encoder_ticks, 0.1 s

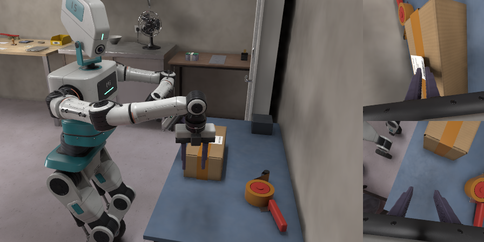R joints 99 35 -87 44 -81 102 -92, 595 -329 179, -4 17 -99, 97 24 0, 57. L joints 83 14 -92 107 -154 91 3, 571 -3 136, 83 -1 -56, -56 0 -83, 10. Torso joints 326. Base. Camera 724 -1245 773, -17 89 -42, 98 19 1
3178,2446,1060,2554,1131,3206,1000,57,2989,2213,1004,3266,300,3086,2080,10,326,0,0,2048

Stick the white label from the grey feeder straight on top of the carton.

3178,2445,1060,2554,1131,3206,1000,57,2989,2213,1004,3266,301,3086,2079,15,326,0,0,2048
